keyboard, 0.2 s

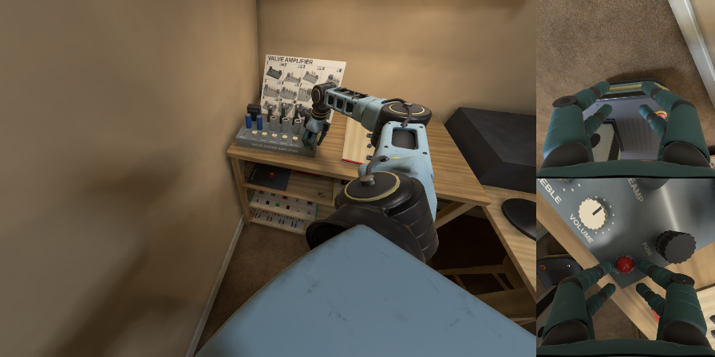R 197 510 628, 1 100 1, 72 -1 69, 30, tips 18 -23 131, 19 23 131, -19 23 131, -19 -23 130. L -216 981 -310, 7 99 -7, -60 10 79, 40, tips 19 28 131, 19 -28 131, -19 -28 131, -19 27 131. Base. Head -47 50. Camera 1399, 0 77 64, 100 0 0

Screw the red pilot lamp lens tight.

L> x1
